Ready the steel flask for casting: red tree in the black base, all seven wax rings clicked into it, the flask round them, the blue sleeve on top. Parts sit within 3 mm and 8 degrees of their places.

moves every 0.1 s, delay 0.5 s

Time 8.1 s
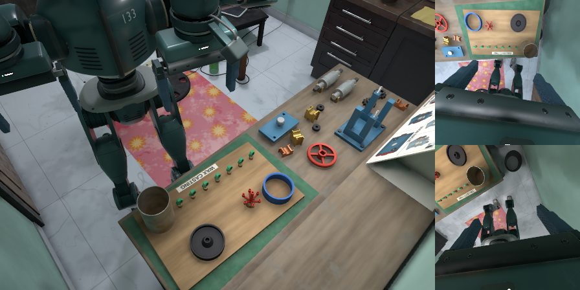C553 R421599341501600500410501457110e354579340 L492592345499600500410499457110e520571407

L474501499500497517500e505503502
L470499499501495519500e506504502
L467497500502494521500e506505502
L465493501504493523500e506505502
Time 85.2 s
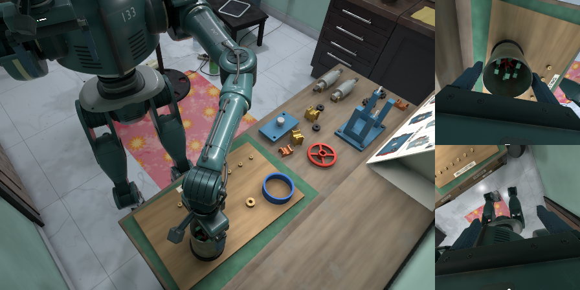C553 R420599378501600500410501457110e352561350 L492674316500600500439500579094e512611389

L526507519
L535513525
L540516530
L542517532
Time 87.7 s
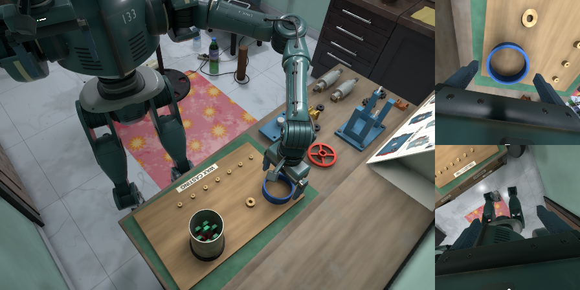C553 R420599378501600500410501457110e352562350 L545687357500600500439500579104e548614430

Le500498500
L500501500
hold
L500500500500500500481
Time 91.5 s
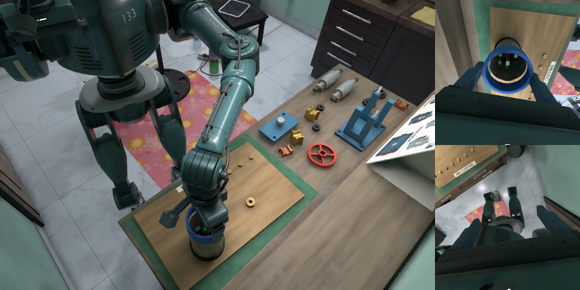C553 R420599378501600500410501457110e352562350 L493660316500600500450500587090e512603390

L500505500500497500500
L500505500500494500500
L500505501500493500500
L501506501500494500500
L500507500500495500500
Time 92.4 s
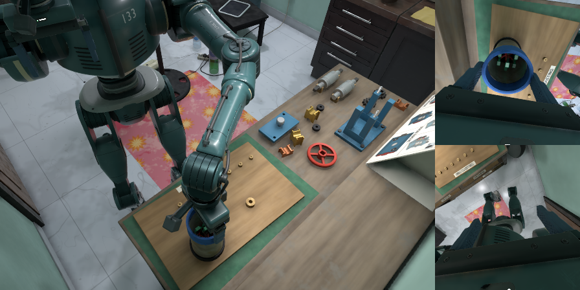C553 R420599378501600500410501457110e352562350 L493664317500600500442500582090e513605390

L500503500500500500514
L500503500500500500513
hold
hold
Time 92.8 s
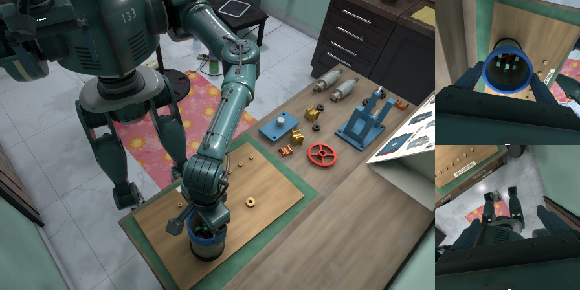C553 R420599378501600500410501457110e352562350 L493665317500600500439500579090e513606390

hold
hold
L500493500500500500507
L500485501
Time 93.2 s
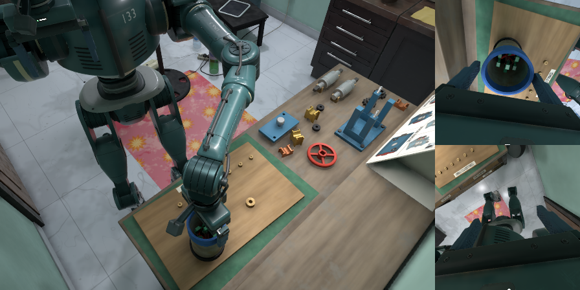C553 R420599378501600500410501457110e352562350 L493666317500600500439500579103e513607390

L499476504
L499471510
L498474523e521482515
L496480536e529484521
L495485542e530487524
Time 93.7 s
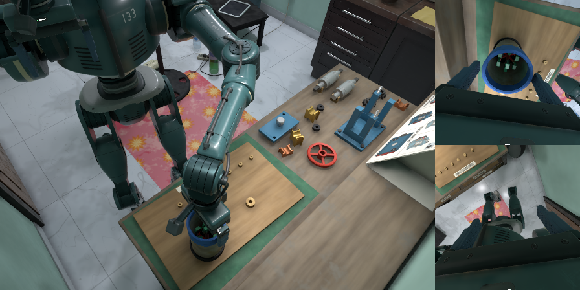C553 R420599378501600501410501457110e352562350 L493664317500600500439500579108e513606390

L494487541e527489525
L495490536
L495493528
L497495520
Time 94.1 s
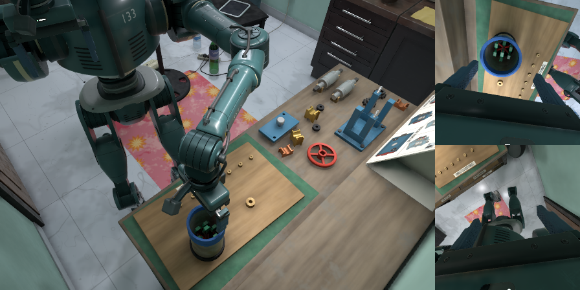C553 R420599378501600501410501457110e352562350 L492653326500600499439501579110e521599396

L498496512
L499498505
hold
hold
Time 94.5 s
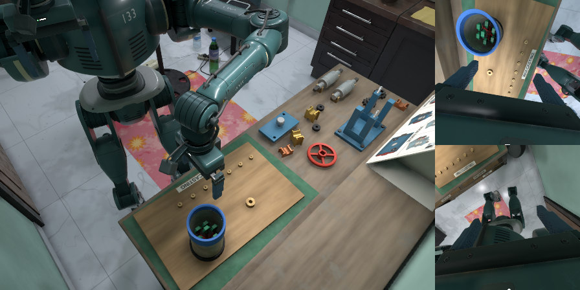C553 R420599378501600501410501457110e352562350 L489648341500600499439501579110e531595405

hold
hold
L500501500
hold
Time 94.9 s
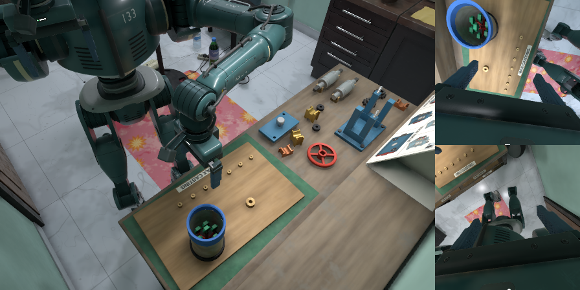C553 R420599378501600500410501457110e352562350 L489647344500600500439500579110e532595406

hold
hold
hold
hold
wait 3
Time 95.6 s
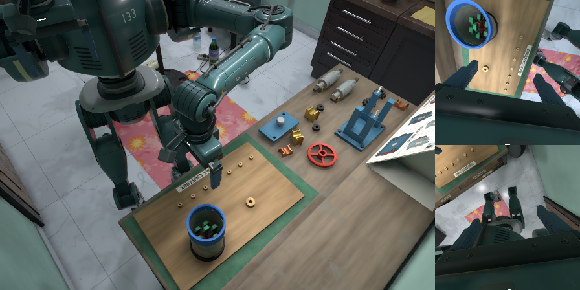C553 R420599378501600500410501457110e352562350 L489647344500600500439500579110e532595406

hold
hold
hold
hold
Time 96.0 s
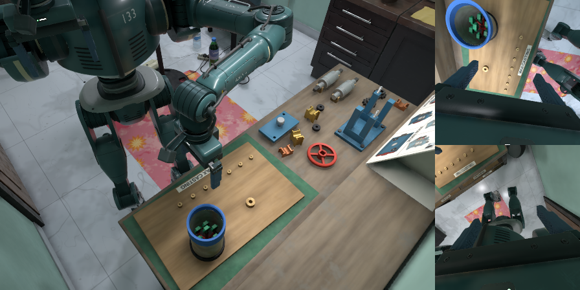C553 R420599378501600500410501457110e352562350 L489647344500600500439500579110e532595406

hold
hold
hold
hold
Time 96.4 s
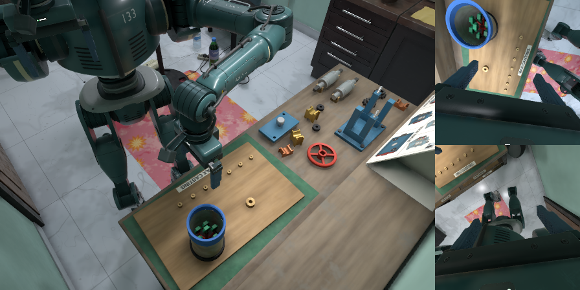C553 R420599378501600500410501457110e352562350 L489647344500600500439500579110e532595406

done
